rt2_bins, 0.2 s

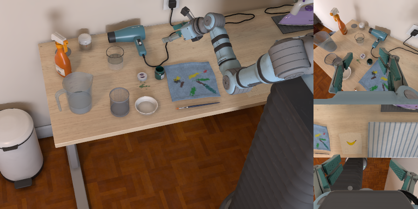R 553 -212 396, 0 0 -100, 0 -100 0, 120. L 572 352 298, 60 45 -66, 58 -81 -3, 70. Camera -664 817 1415, 62 -21 -76, -28 -96 4

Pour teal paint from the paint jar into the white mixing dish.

0 128 128 128 128 128 128 0 143 125 127 122 131 131 105
